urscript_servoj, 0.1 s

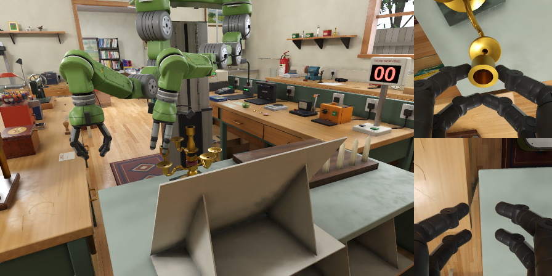R joints 47 -11 69 56 117 152 -20, 372 -509 1030, 0 0 -100, 0 100 0, 29, tips 18 -23 147, 18 22 147, -18 22 147, -18 -22 147. L joints -50 46 31 17 44 -104 -114, 449 -325 1035, -6 -23 -97, 96 -29 0, 23, tips 18 19 146, 18 -20 147, -18 -7 142, -18 6 142. Torso joints 824. Base. Camera 1176 -513 1321, -85 42 -33, 45 89 -2
servoj([0.8166, -0.1878, 1.1964, 0.9858, 2.0369, 2.6468, -0.3496]) # right
rq_move(196) # right
set_thumb([0.018, -0.023, 0.147]) # right
set_index([0.018, 0.022, 0.147]) # right
set_middle([-0.018, 0.022, 0.147]) # right
set_ring([-0.018, -0.022, 0.147]) # right
servoj([-0.8785, 0.8047, 0.5366, 0.3016, 0.7673, -1.8149, -1.9848]) # left
rq_move(208) # left
set_thumb([0.018, 0.019, 0.146]) # left
set_index([0.018, -0.020, 0.147]) # left
set_middle([-0.018, -0.007, 0.142]) # left
set_ring([-0.018, 0.006, 0.142]) # left
set_torso([0.824])
set_base([0.000, 0.000, 0.0000])

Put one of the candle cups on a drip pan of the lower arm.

rq_move(195) # right
set_thumb([0.018, -0.023, 0.146]) # right
set_index([0.018, 0.023, 0.147]) # right
set_middle([-0.018, 0.023, 0.147]) # right
set_ring([-0.018, -0.023, 0.147]) # right
servoj([-0.8794, 0.8354, 0.4882, 0.2971, 0.7536, -1.7854, -2.0020]) # left
rq_move(238) # left
set_thumb([0.018, 0.008, 0.142]) # left
set_index([0.019, -0.003, 0.141]) # left
set_middle([-0.018, -0.004, 0.140]) # left
set_ring([-0.018, 0.003, 0.140]) # left
set_base([0.000, 0.000, -0.0002])
